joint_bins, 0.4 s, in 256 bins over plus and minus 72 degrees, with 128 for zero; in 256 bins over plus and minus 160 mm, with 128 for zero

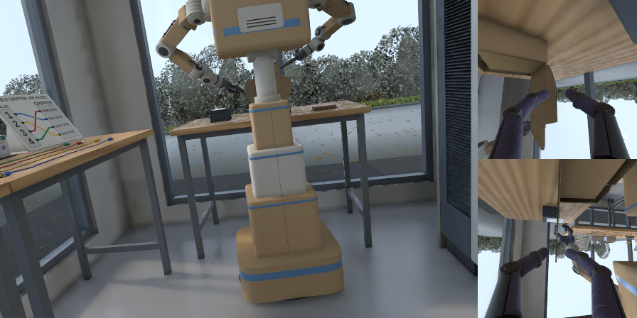R joints 72 49 -90 81 -35 45 -46, 431 -158 1094, -1 90 -43, -100 -1 1, 26, tips 0 -22 146, 0 21 147. L joints 65 46 -120 102 16 -5 -26, 413 117 977, 45 -74 -49, 85 53 -2, 25, tips 0 21 146, 0 -21 146. Torso joints 662. Base. Camera -1686 169 1004, 98 1 -20, -2 -99 -13

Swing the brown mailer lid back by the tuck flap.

128 128 128 128 128 128 128 53 128 128 128 128 128 128 128 125 129 122 128 132 128 52 128 128 128 128 128 128 128 128 128 128
